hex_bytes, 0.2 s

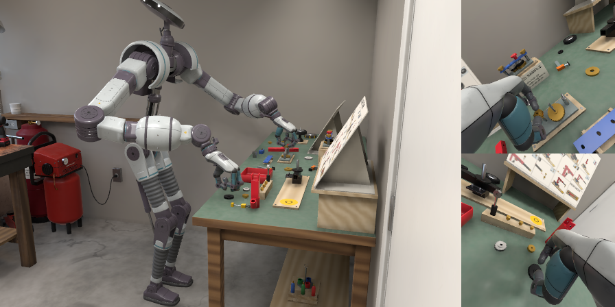R -11 578 1619, 2 100 -3, 82 -3 -57, 6, tips 24 39 133, 26 77 136, 9 54 93. L 306 542 2230, 3 100 -1, -91 3 41, 6, tips 25 -40 133, 28 -76 135, 9 -56 78. Base. Camera 1455, 0 25 97, 100 0 0

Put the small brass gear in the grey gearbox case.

800800800800800800F1F8008008008008008008008008007F77E77ED800800800FFF800800800800800800800800800800800800
